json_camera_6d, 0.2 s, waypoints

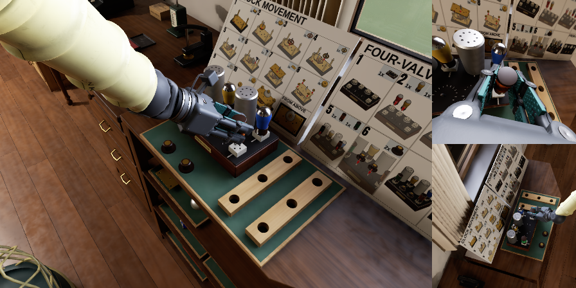R 47 -37 658, 73 22 64, 36 67 -64, 31. Camera 596, -1 -68 -73
{"arm": {"position": [0.047, -0.037, 0.658], "rotation": [0.579, -0.703, -0.413, 0.360, 0.674, -0.645], "gripper": 0.031}}

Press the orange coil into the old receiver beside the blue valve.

{"arm": {"position": [0.047, -0.030, 0.667], "rotation": [0.579, -0.703, -0.413, 0.360, 0.674, -0.645], "gripper": 0.000}}
